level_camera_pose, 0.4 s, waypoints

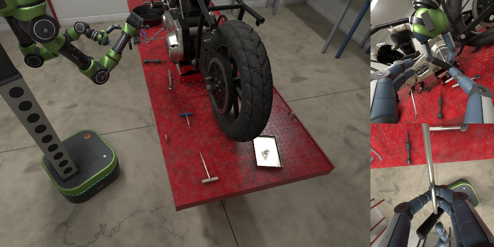R -286 840 1393, -7 97 25, 24 26 -94, 0, tips 0 -3 144, 12 2 146, -12 2 146. L -367 799 1392, 97 0 25, 18 71 -68, 69, tips 0 43 146, 12 -43 147, -12 -43 147. Base. Camera 1906, 2 76 65, 100 -2 0
R429710598493597525524526406000t500500500i500500500m500500500 L408700598597500525518571432069t500500500i500500500m500500500 B500500500

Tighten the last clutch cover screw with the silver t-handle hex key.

Rt500510495i500492496m500491496 L410705593597501525525511404034t500482500i500519500m500518500
